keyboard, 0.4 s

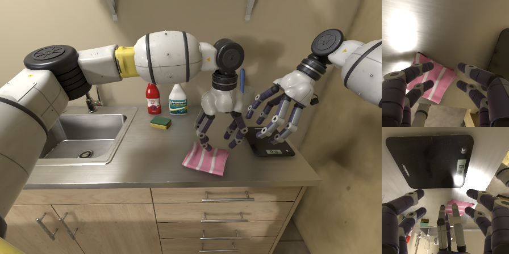R 285 385 614, -47 88 0, 0 0 -100, 120, tips 30 -72 235, 29 73 235, -29 72 235, -29 -72 235. L 114 441 590, 1 100 4, 99 -2 17, 65, tips 30 46 234, 29 -45 234, -29 -47 234, -29 47 234. Camera 1407, 0 54 84, 100 0 0

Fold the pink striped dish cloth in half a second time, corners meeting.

L> d14 r1 s27 k4 q16 l1 z2 thumb 1 0 0
